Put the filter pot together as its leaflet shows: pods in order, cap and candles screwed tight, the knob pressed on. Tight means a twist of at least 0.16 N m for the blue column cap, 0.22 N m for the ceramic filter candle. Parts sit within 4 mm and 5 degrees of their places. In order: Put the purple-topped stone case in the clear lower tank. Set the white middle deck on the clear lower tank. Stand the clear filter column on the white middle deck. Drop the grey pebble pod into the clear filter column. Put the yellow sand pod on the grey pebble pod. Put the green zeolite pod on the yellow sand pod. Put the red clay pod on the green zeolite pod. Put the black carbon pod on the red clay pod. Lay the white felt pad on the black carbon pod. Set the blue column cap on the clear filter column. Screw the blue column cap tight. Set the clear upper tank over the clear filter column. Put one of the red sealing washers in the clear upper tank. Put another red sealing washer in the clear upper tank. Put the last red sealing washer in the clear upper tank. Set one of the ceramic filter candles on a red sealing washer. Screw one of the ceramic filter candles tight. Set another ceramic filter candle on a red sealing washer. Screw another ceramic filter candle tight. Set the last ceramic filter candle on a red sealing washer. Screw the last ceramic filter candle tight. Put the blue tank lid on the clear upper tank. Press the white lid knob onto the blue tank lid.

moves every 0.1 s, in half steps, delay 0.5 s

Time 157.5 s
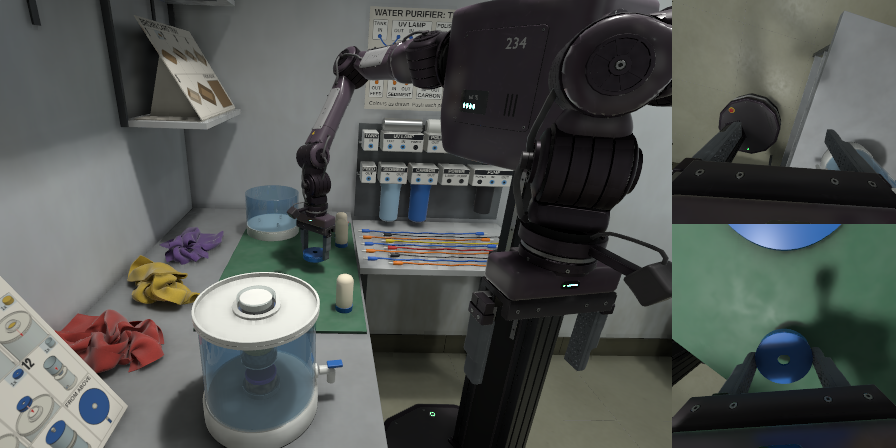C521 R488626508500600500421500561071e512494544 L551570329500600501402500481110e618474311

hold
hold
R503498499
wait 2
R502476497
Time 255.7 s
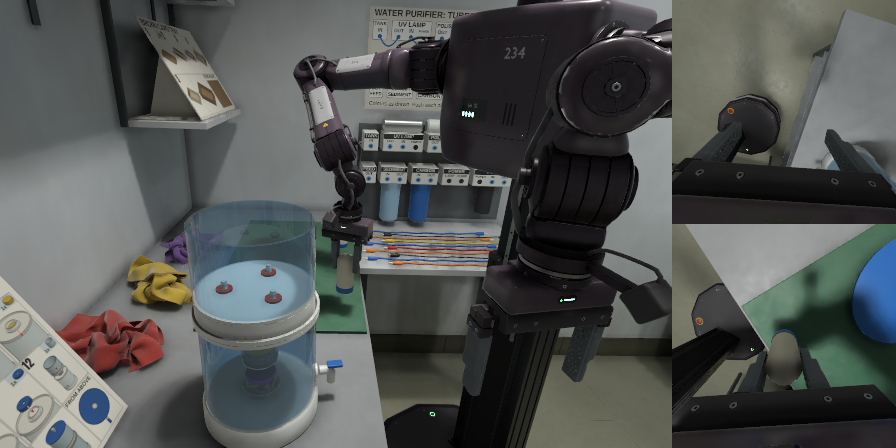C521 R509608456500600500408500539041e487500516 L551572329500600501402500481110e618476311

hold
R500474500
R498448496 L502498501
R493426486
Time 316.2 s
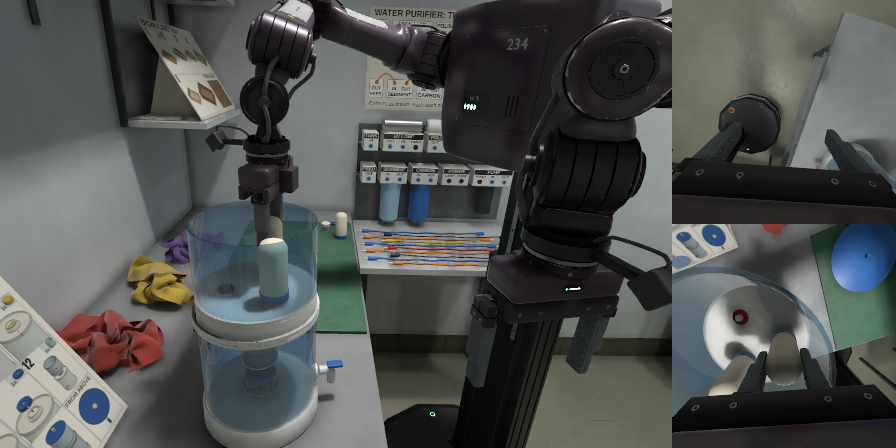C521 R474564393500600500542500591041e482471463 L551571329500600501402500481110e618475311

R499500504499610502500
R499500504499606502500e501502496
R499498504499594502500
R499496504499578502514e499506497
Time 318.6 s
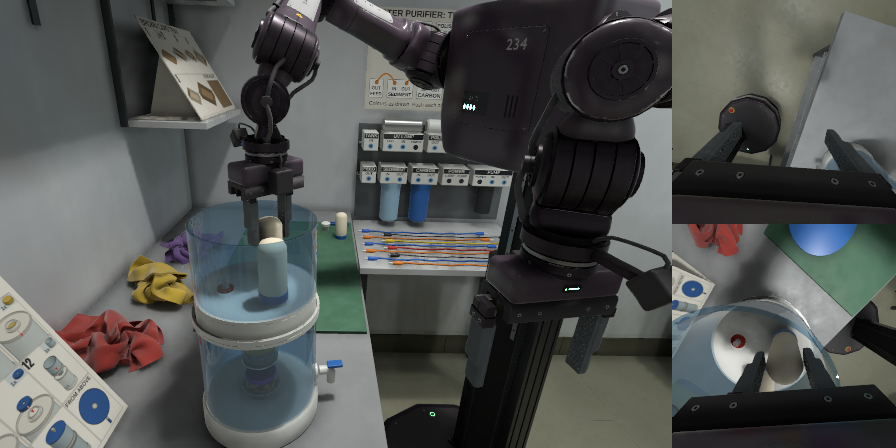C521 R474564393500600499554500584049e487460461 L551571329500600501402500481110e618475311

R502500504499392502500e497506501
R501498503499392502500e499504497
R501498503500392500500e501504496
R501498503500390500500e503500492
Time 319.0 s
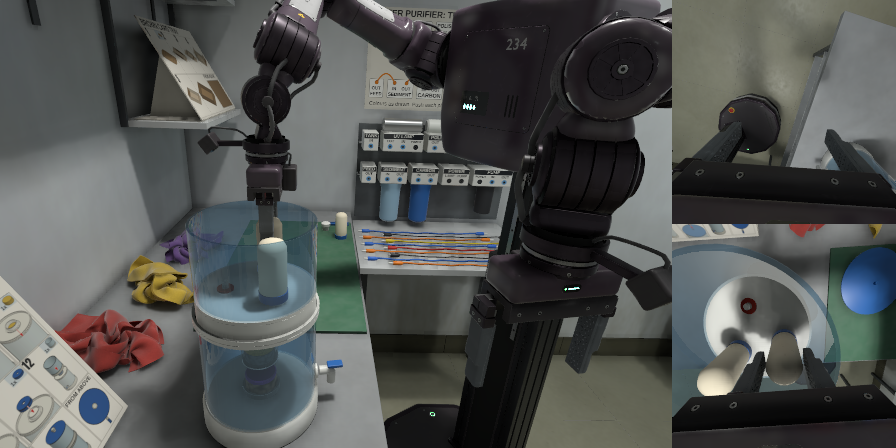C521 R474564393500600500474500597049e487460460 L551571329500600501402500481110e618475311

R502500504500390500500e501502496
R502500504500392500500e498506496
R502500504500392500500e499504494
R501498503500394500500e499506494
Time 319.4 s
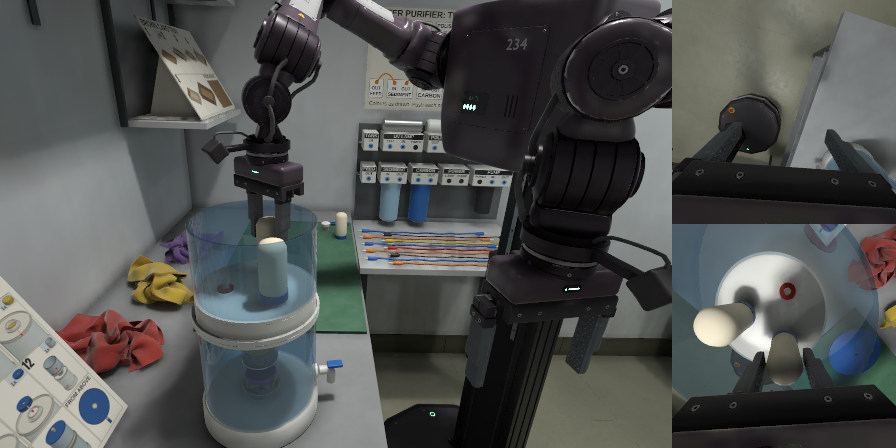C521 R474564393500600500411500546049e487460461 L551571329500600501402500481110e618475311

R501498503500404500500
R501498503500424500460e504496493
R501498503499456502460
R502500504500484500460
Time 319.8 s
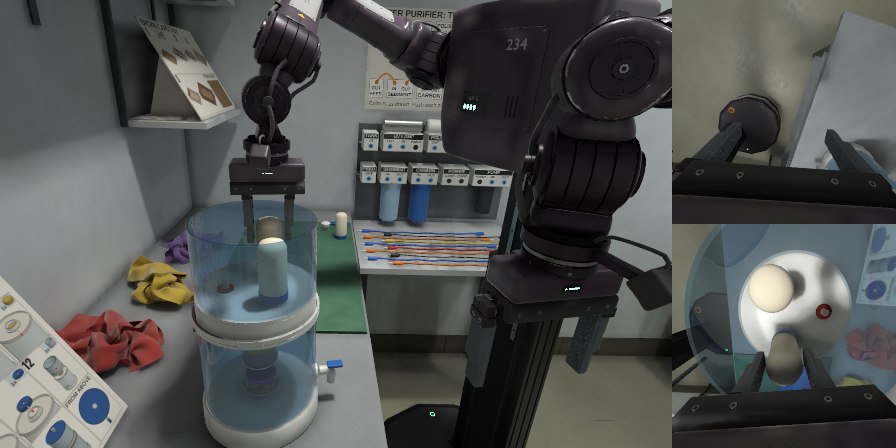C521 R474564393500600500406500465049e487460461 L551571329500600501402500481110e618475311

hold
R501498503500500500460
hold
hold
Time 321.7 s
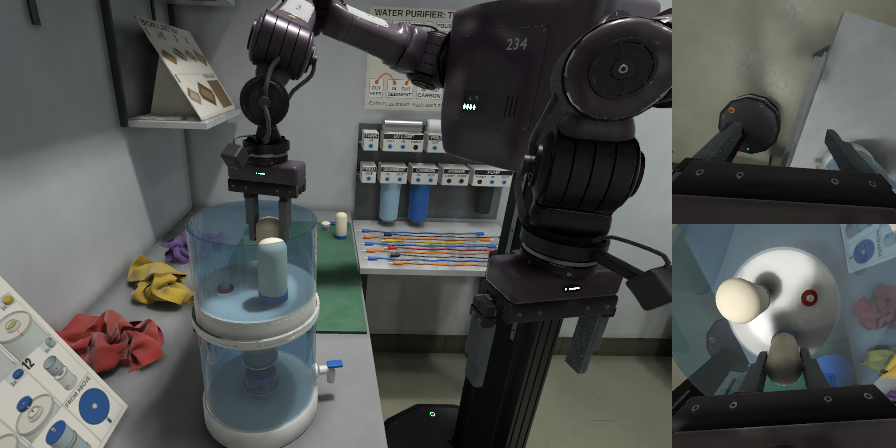C521 R474564393500600500410500544041e482471464 L551571329500600501402500481110e618475311

R503510502499610502500e500506493
R503514502499610502500e500506493
R502518501499610502500e498514496
R502522501499610502500e498514496
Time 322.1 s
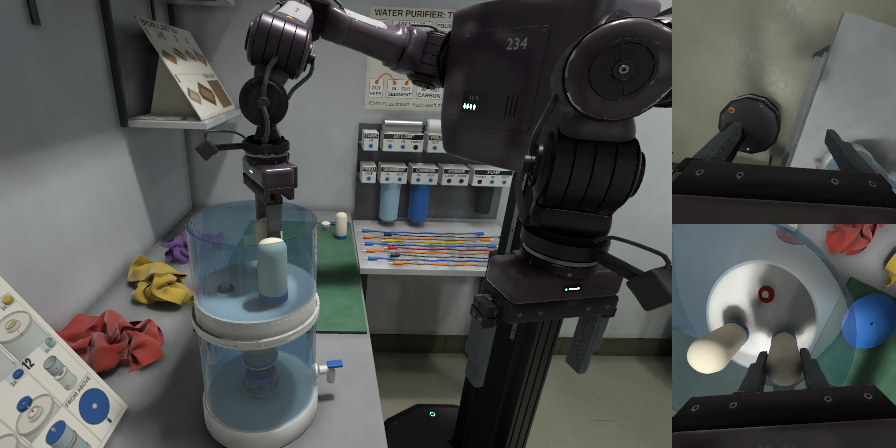C521 R474564393500600500473500596041e482472464 L551571329500600501402500481110e618475311

R502524501499610502500e497516498
R502524501500610500500e498512496
R502524501500610500500e498514496
R502524501500610500500e498510499
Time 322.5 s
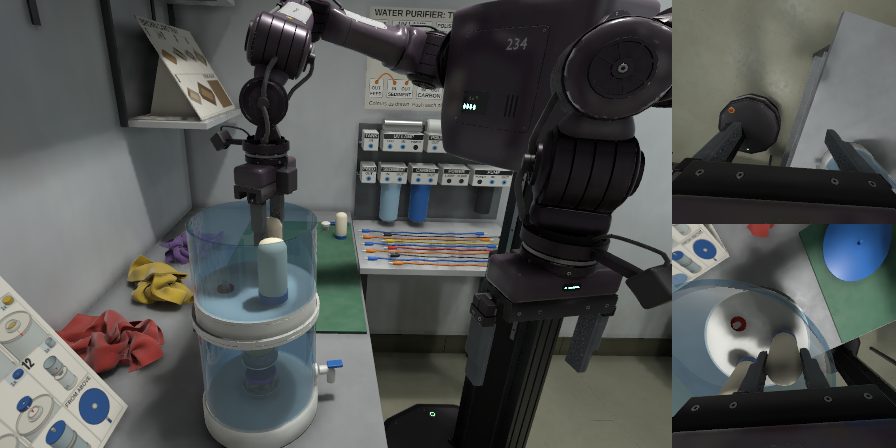C521 R474564393500600500555500584041e482472463 L551571329500600501402500481110e618475311

R502524501498606499500e497512501
R502524501500582500500e498514496
R502524501500554500500e499506497
R502524501500534500500e501504496
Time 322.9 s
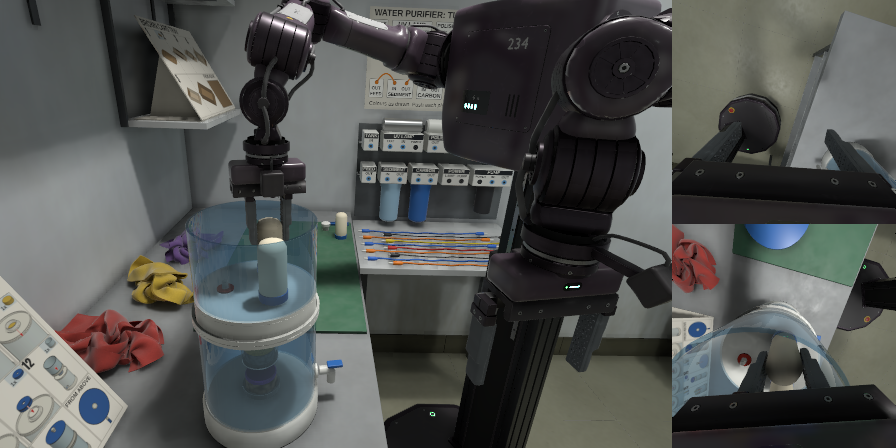C521 R474564393500600500599500514041e482472463 L552571329500600501402500481110e617475311

R502524501500520500500e498508499
hold
hold
hold
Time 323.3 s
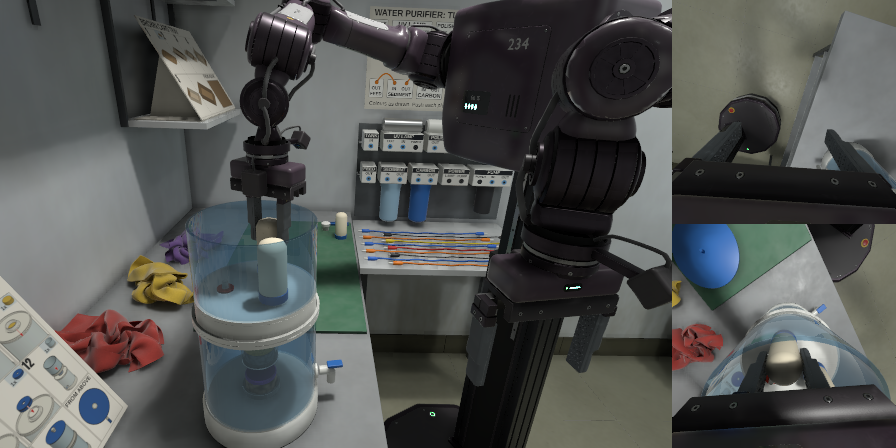C521 R474564393500600500585500448041e482472463 L552571329500600501402500481110e617475311

R502514501500500500514
R502504501500500500508
R502502501
hold
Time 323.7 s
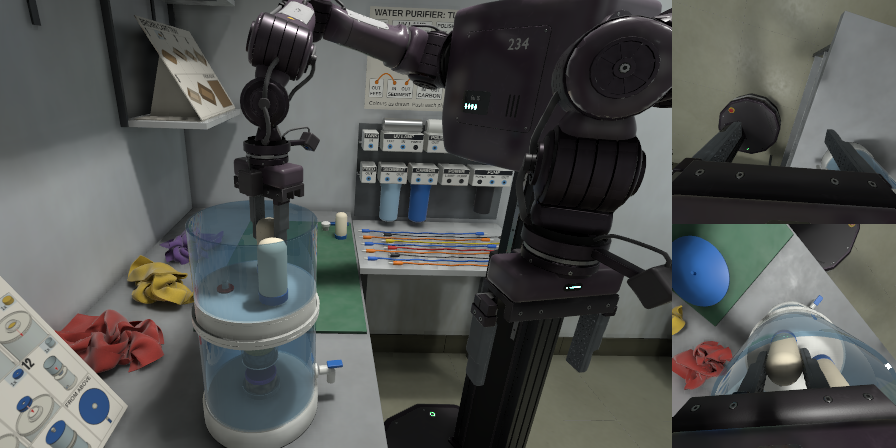C521 R474564393500600500578500437041e482471463 L552571329500600501402500481110e617475311

hold
hold
R501498506
hold
hold
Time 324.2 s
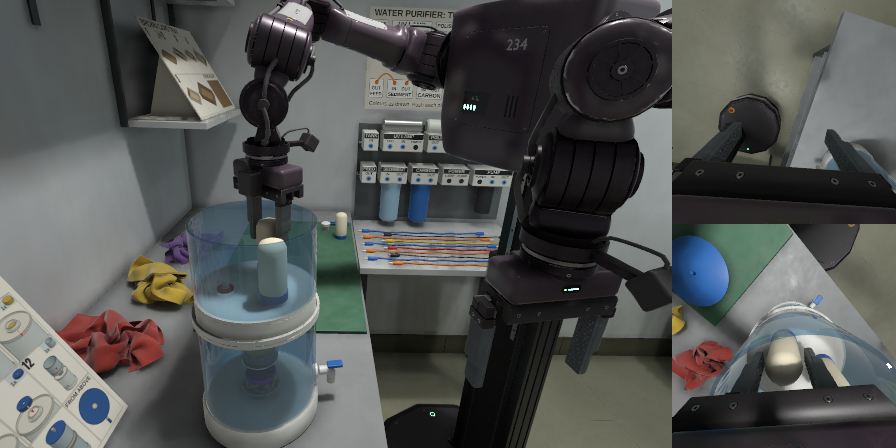C521 R474565393500600500578500437055e482472463 L551571329500600501402500481110e618475311

hold
hold
R502474504e506482499
R502446504e513458502
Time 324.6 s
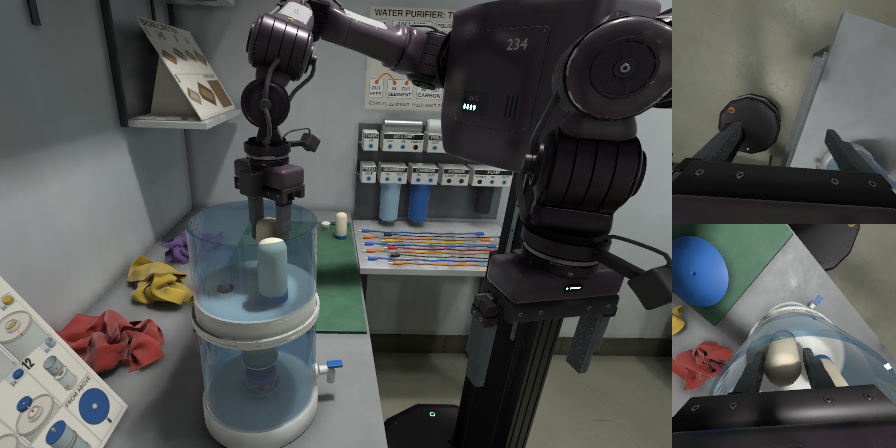C521 R474565393500600500578500437049e482471463 L552571329500600501402500481110e618475311

R502426504e518448502
R503422507e523442501
R505436513e519452511
R506456526500498500500e509472523
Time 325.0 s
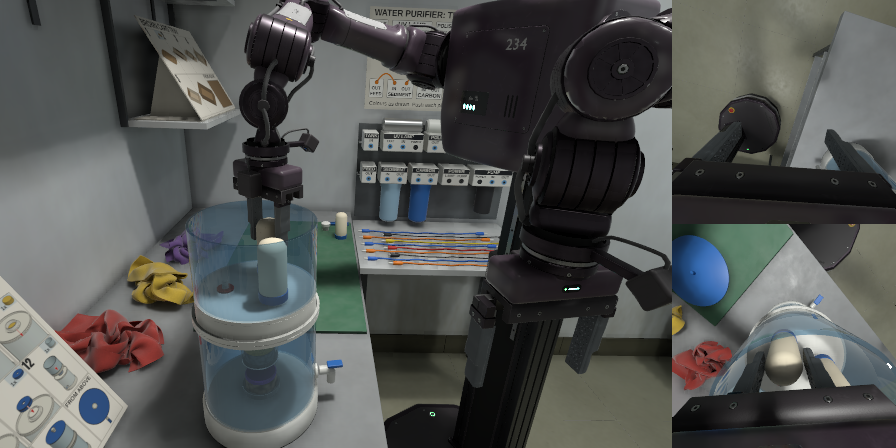C521 R474564393500600500578500437049e483470464 L551571329500600501402500481110e618475311

R510480553500496500500e497488547
R515500578500492500500e493496568
R520518596500482500500e491504581
R520528603500474500509e494510588
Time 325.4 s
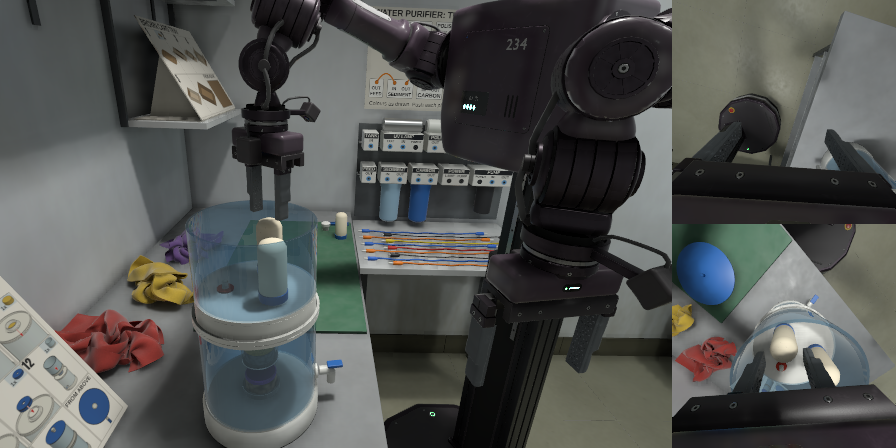C521 R474548394500600500578500438049e487458466 L551571329500600501402500481110e618475311

R521538604500468500500e498516585
R522542599500464500500e503520584
R521542594501464498500
R519542590501464498500
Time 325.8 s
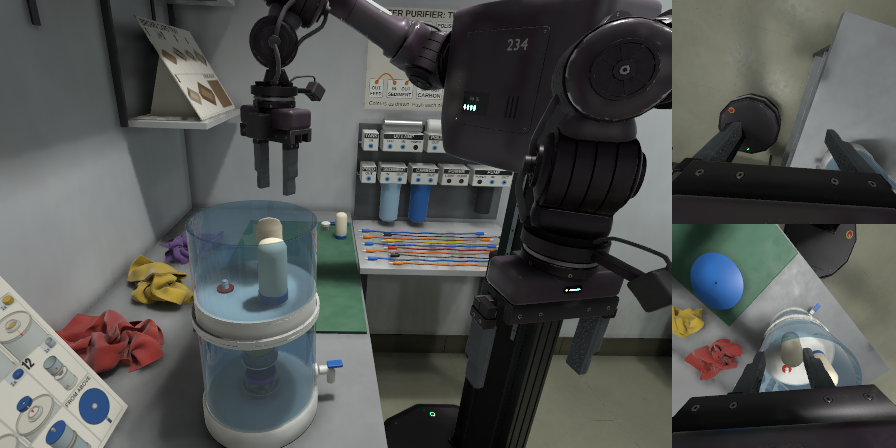C521 R477546406499600500581500442049e486456481 L551571329500600501402500481110e618475311

R516542586502464501500
R516542583502462501500
R515540581500462500500
R515538578500464500500e525550573
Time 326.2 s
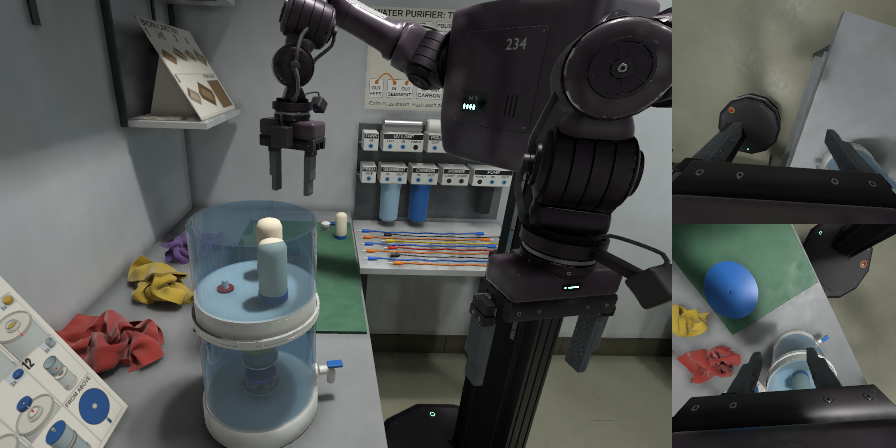C521 R481554428500600499593500464058e487460501 L551571329500600501402500481110e618475311

R513536577500464500500e531560572
R513536577502462501500e538566572
R514536575502462501500e548570569
R516534576500462500500e562568566
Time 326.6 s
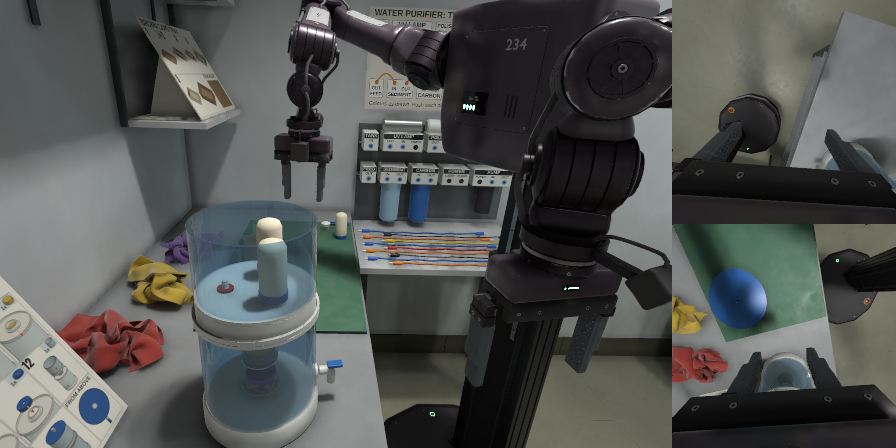C521 R485564447500600500600500492058e491468518 L551571329500600501402500481110e618475311

R517532574500462500500
R517532574502462501500
R516532576502464501500e577534547
R514530575500464500500e578512541
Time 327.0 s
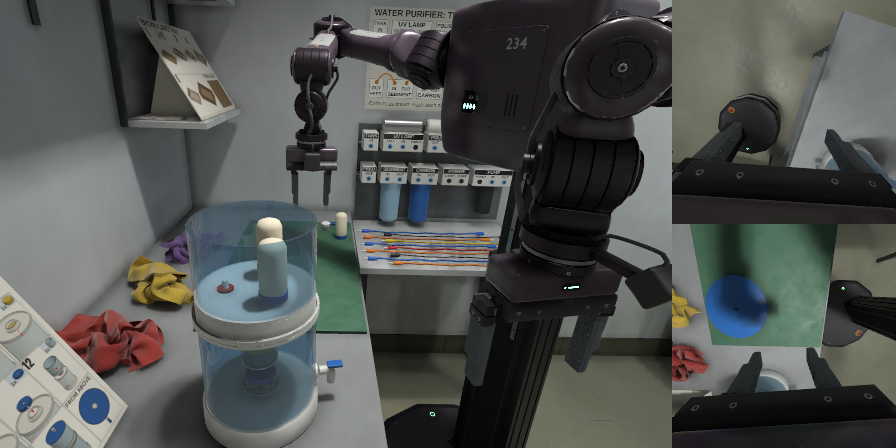C521 R488572464500600499598500520058e501484535 L551571329500600501402500481110e618475311

R515528578502462501500e579498537
R515526578501462503500e577492526
R515526578499462502500e573480521
R515526578500462500500e563478514
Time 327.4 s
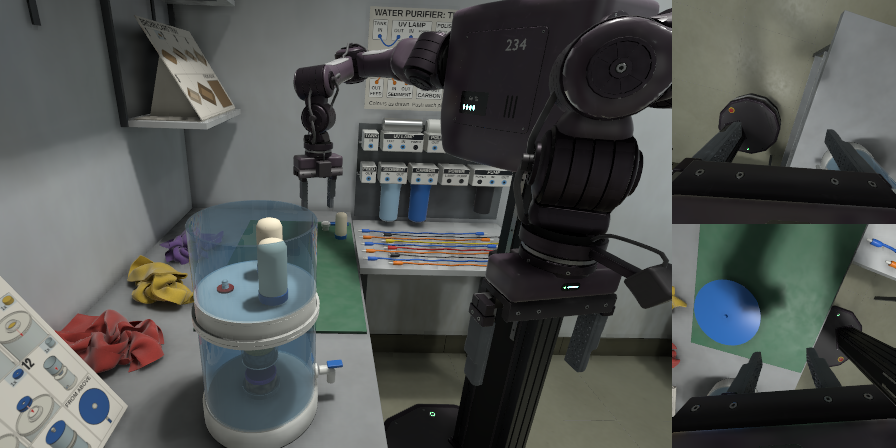C521 R491580480500600499588500547058e519496548 L551571329500600501402500481110e618475311

R516524579502462501500
R515524581501462503500
R519524583500462500500
R519522586500462500500
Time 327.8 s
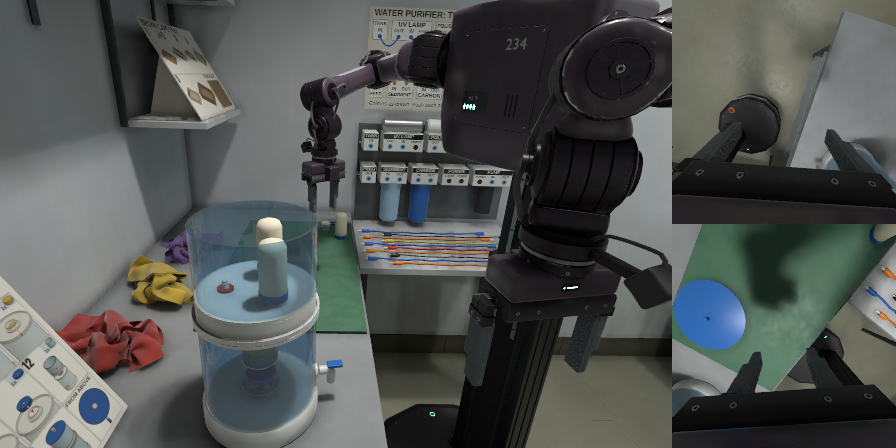C521 R494586497500600499571501570058e537493555 L551571329500600501402500481110e618475311

R519522590499462502500e549486499
R520522596501462503500e543488498
R522524599502464501500e531486497
R522524602500464500500e517486497
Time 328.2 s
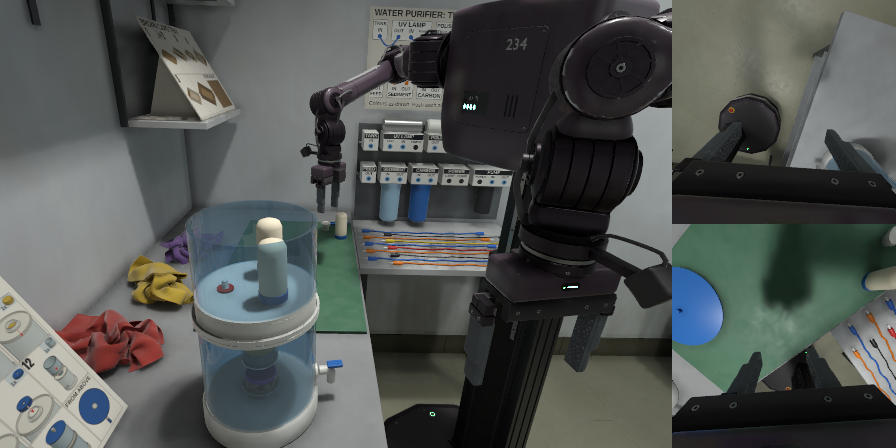C521 R497592515500600500548500588058e551489557 L551571329500600501402500481110e617475311

R521524604500466500500e511488498
R520524603502470501500e503492499
R520530596502480501500
R519532583499490502500
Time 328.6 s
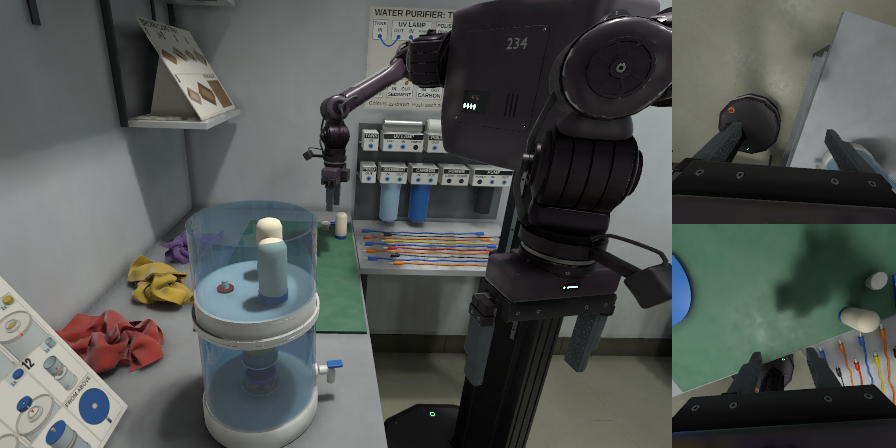C521 R501597536500600500521500598058e560486556 L551571329500600501402500481110e617475311

R514532558
R507528532502498501500
R504516512
hold
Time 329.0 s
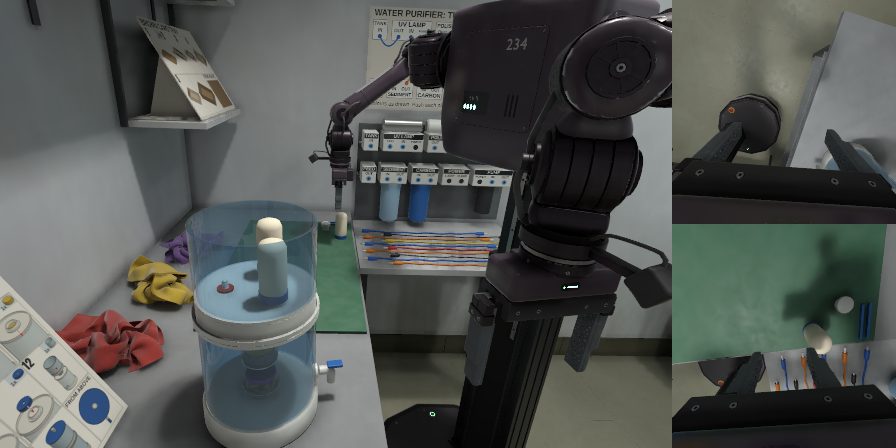C521 R505603559500600500498500600058e561484556 L551571329500600501402500481110e617475311

R503498499
hold
hold
hold
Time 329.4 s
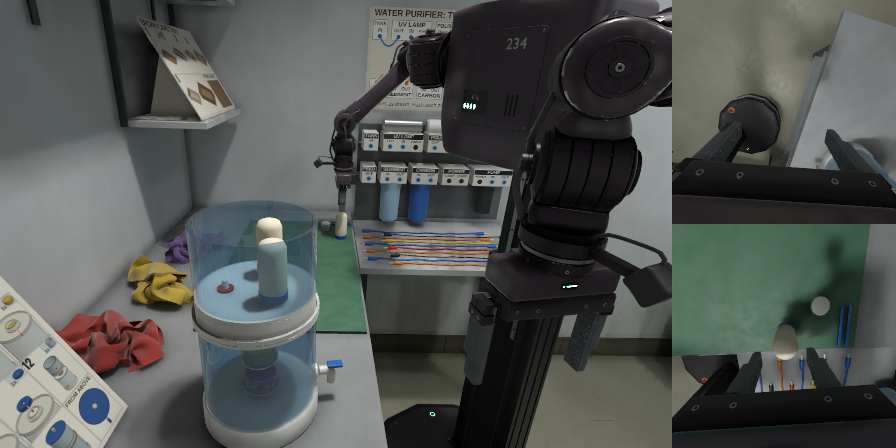C521 R508610570500600499494501600058e558486556 L551571329500600501402500481110e617475311

R502500497
hold
R502498497
hold
hold
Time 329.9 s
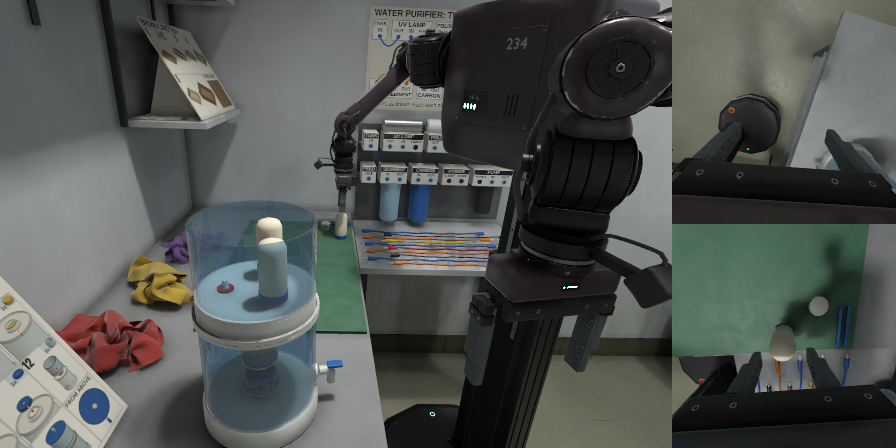C521 R508610570500600500495500600058e558486556 L551571329500600501402500481110e617475311

hold
R503516499
R503534499e489524502
R501542498
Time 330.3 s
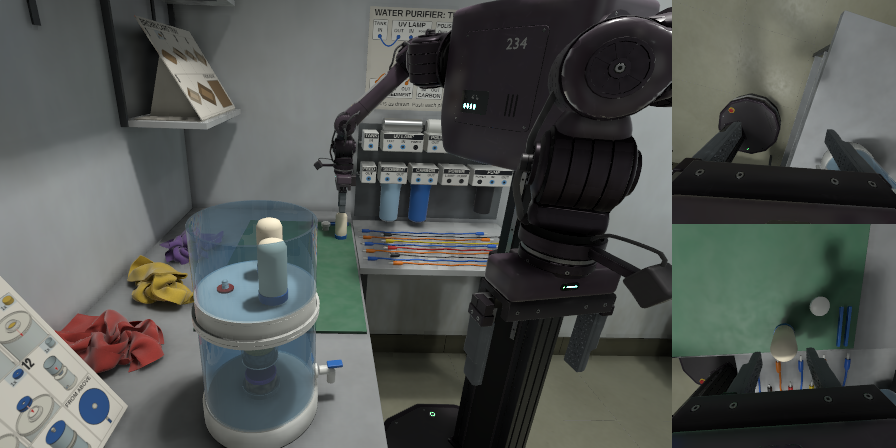C521 R508610569500600500495500600058e558486556 L551571329500600501402500481110e617475311

R503544499
R503540499
R503528499
R503514499
hold
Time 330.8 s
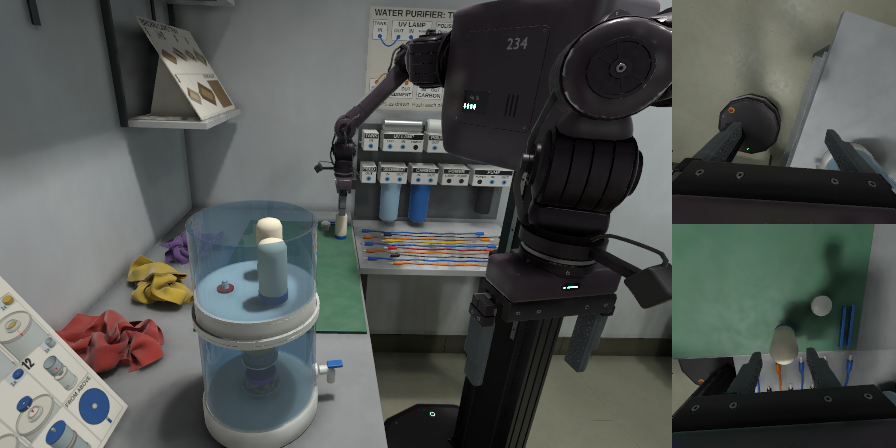C521 R508615569500600500495500600058e555490557 L551571329500600501402500481110e617475311

hold
R503498499500500500460
R503498499500500500460
R503498499500500500460
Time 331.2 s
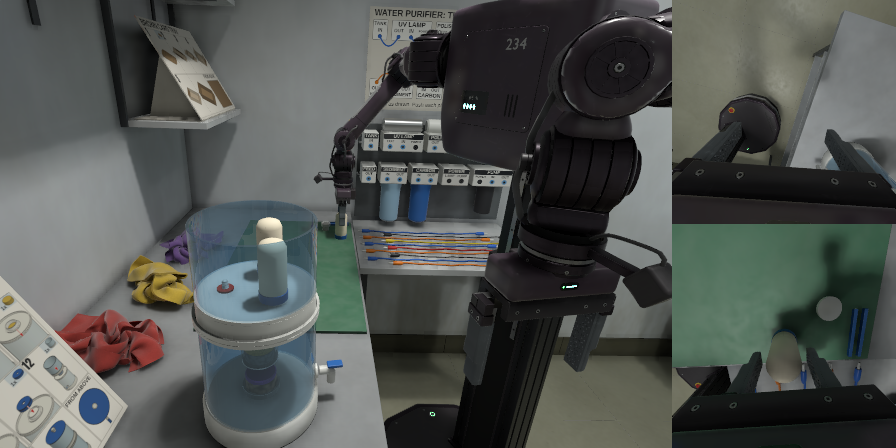C521 R508623569500600500495500600058e551493556 L551571329500600501402500481110e617475311

hold
R503498499500500500460
R503498499500500500490
R503494499500500500490
R503476499500500500490
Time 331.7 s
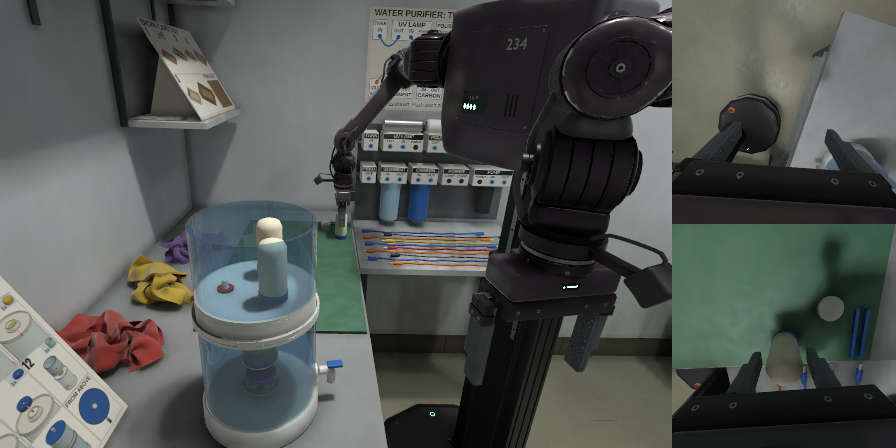C521 R508623569500600500495500600049e551493556 L551571329500600501402500481110e617475311

R503456499
R503452499e524476500
R503458499e523484499
R501476498
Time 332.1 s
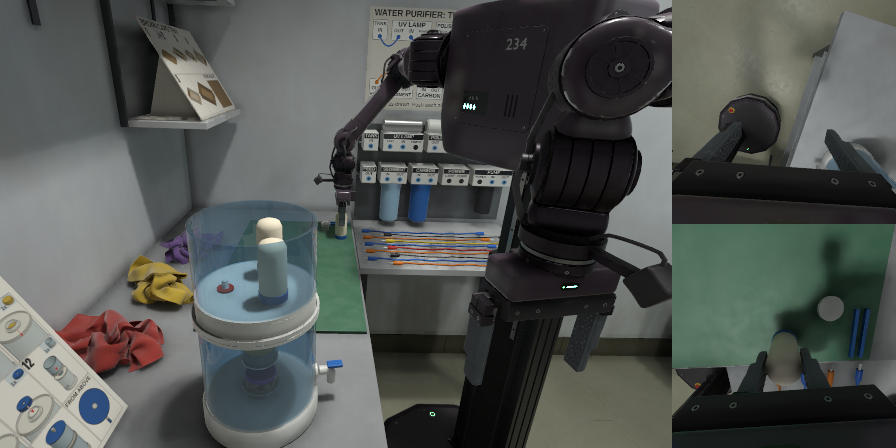C521 R508623569500600500495500600041e551493557 L551571329500600501402500481110e617475311

hold
R500498500
hold
hold
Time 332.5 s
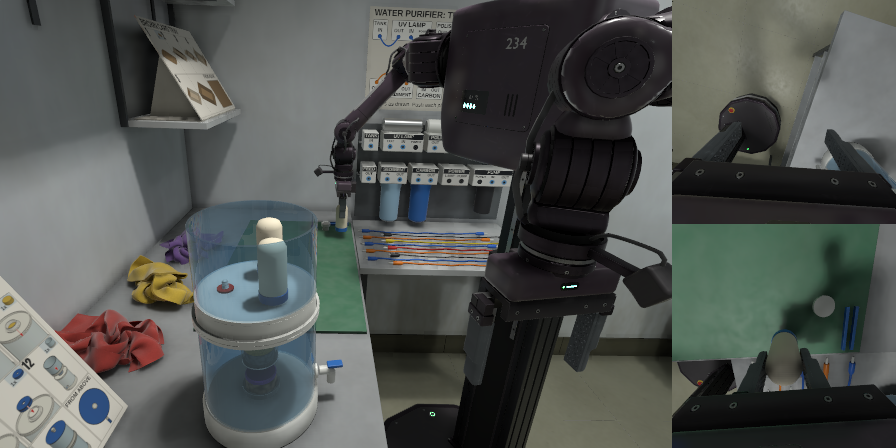C521 R508614569500600500495500600041e556488556 L551571329500600501402500481110e617474311

hold
R498484484
R492468466
R484464441500496500500
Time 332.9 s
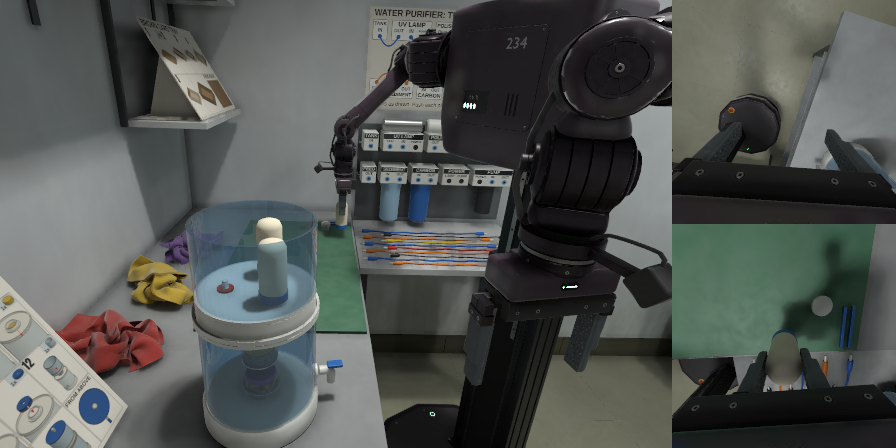C521 R508613569500600500495500600041e557488556 L551571329500600501402500481110e617474311

R479466420500490500500
R476468407500482500500e493496500
R473468402500476500500e487500501
R473470402500472500500e473502501
R474470400500468500500e466502501
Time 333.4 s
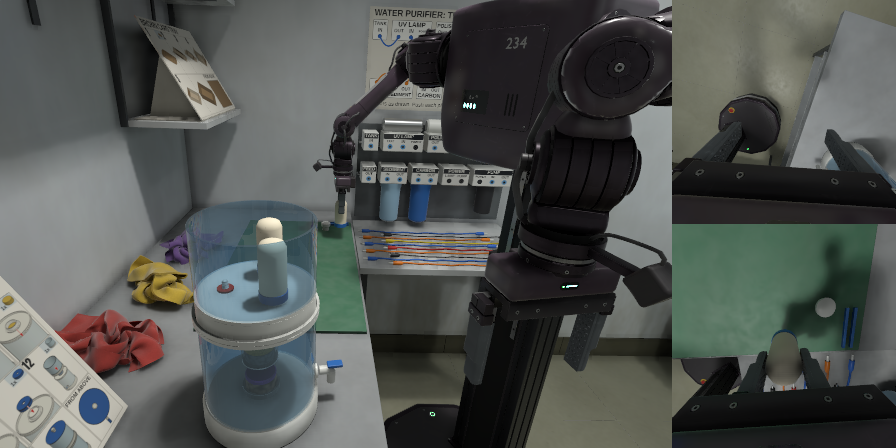C521 R506609564500600500494500600041e558485556 L551571329500600501402500481110e617474311

R474470403499466502500e460506499
R475468405499464502500e455508498
R475468408498464499500e445512496
R476468411500464500500e441512494
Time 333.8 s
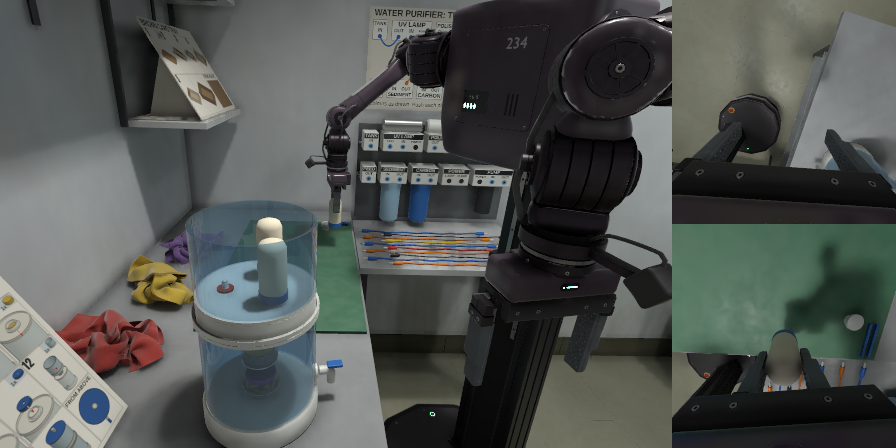C521 R500602544500600500479500598041e555484556 L551571329500600501402500481110e617474311

R478466415500464500500
R480464419500464500500
R481464422500464500500
R481464422500464500500
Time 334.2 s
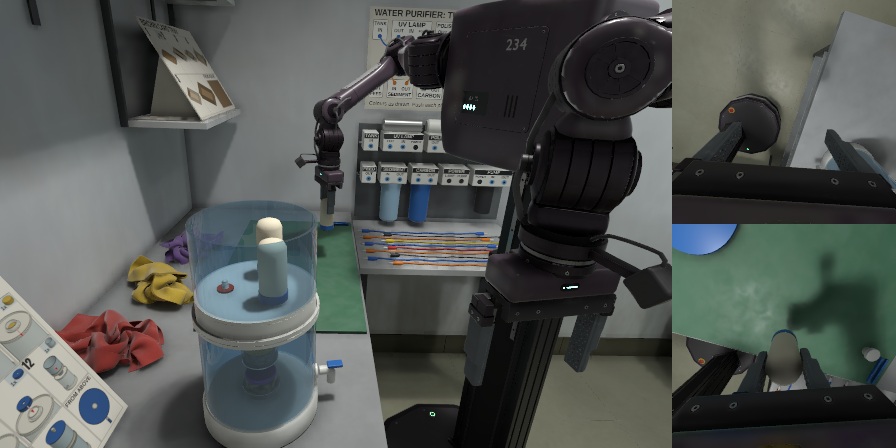C521 R494596522499600500454500589041e545486556 L551571329500600501402500481110e617475311

R480462423500464500500
R480460426500464500500
R483458426500464500500
R485458429500464500500
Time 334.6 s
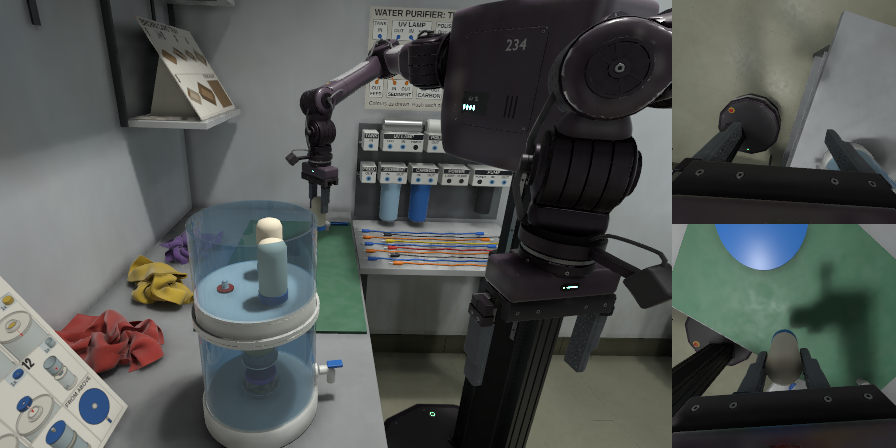C521 R489589504500600500431500573041e531489553 L551571329500600501402500481110e618475311

R487466445500472500500
R491476463500482500500
R494480469497486501500
R496480471497486501500e471486478 Le497498501
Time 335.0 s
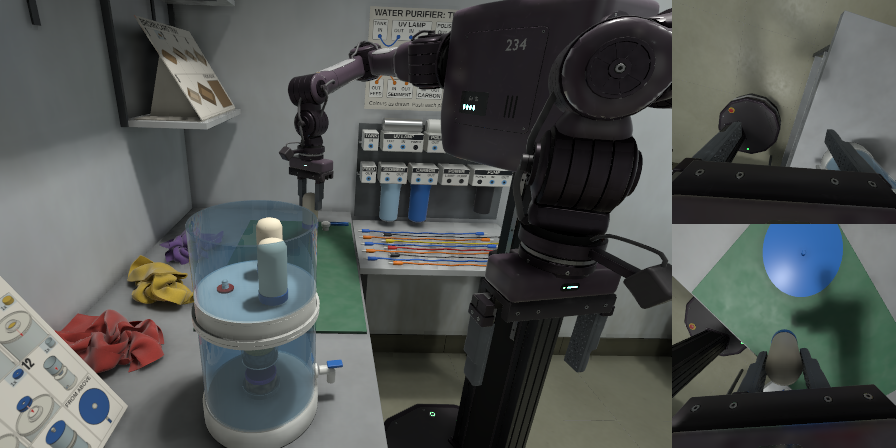C521 R484580487500600500414500551041e516491547 L551571329500600501402500481110e618475311

R492476466500482500500e464478471
R486462447502472501500e449462453
R483454433502466501500e443456442
R482450427500464500500e447452435
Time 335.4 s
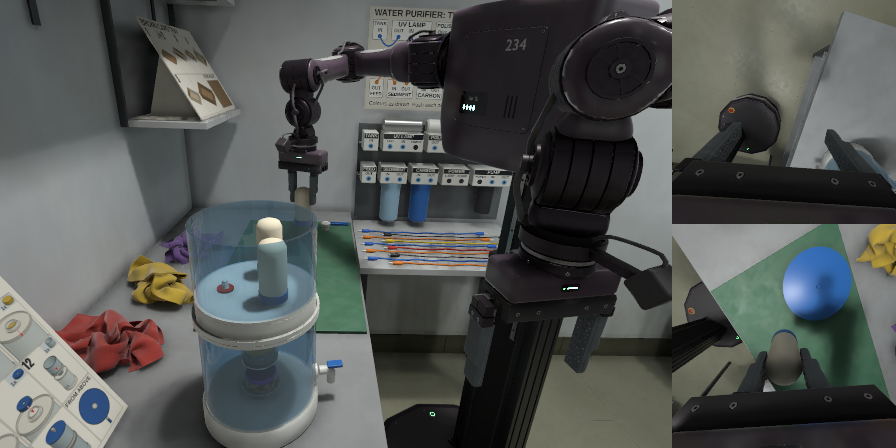C521 R481574475500600500406500533041e507492541 L551571329500600501402500481110e618475311

R485450427500464500500e454444432
R485448427499464502500e465428428
R485446427499464502500e474420424
R485446427500464500500e482422420
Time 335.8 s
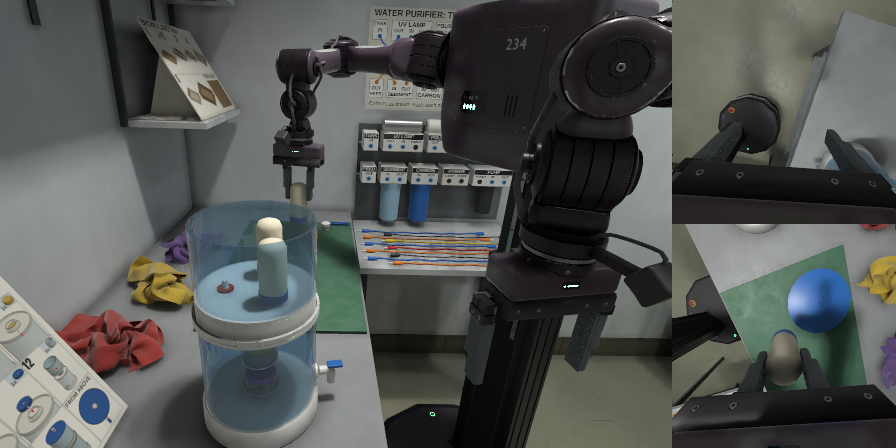C521 R478568466500600500401500516041e498485532 L551571329500600501402500481110e618475311

R485448427500464500500e486438421
R484446424500464500500e491448421
R484446421498464499500e499444417
R483446418499464502500e505448414
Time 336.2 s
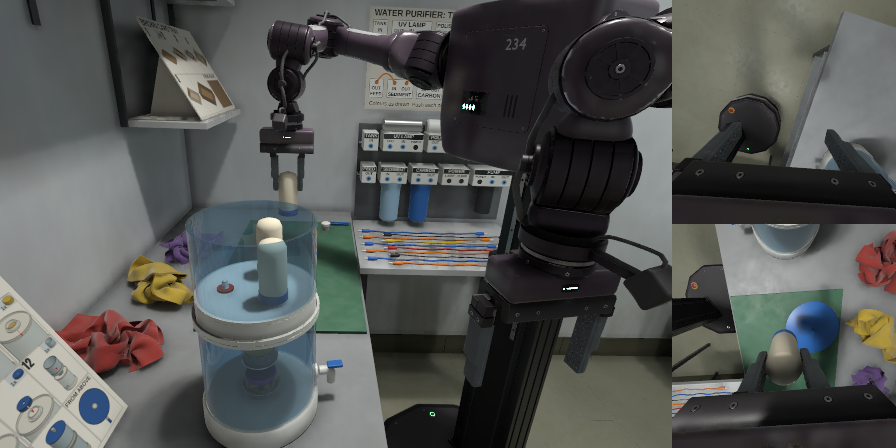C521 R473557449500600500401500489041e490470517 L551571329500600501402500481110e618475311

R484448417499464502500e505462411
R485448412499464502500e505472407
R484452409500466500500e511476401
R484458407500468500500e519482394
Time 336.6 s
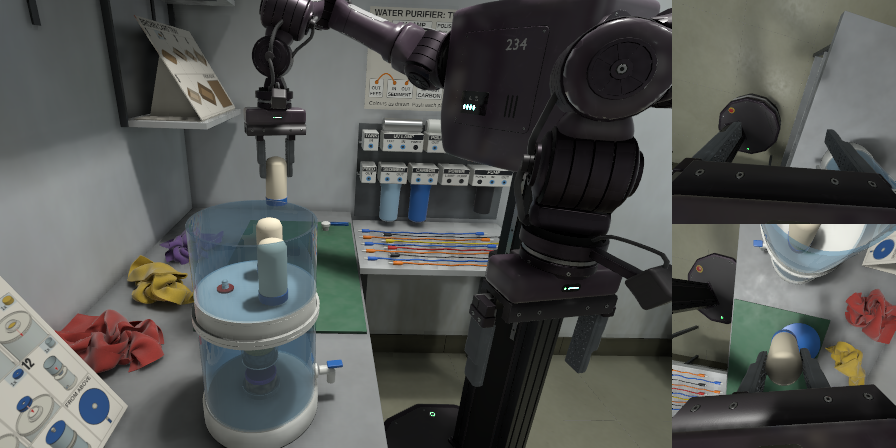C521 R469545432500600500408500461041e488456500 L551571329500600501402500481110e618475311

R483464404499470502500e532480389
R483472404499474502500e540486384
R484482407499480502500e537506385
R488502422497488501500
